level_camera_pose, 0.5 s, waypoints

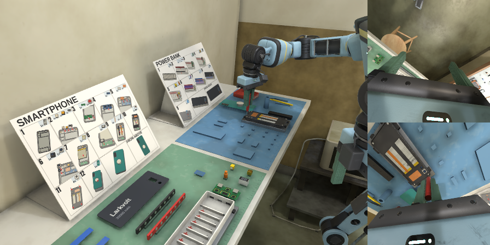R 273 504 1145, 0 100 0, -81 0 -58, 11. L 317 377 416, 0 100 0, 8 0 -100, 110. Base. Camera 1418, 0 46 89, 100 0 0
R568626536500600500419500442011 L579594354500600500508500400110 B500500500

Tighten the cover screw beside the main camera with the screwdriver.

R568626536500600499408500539004
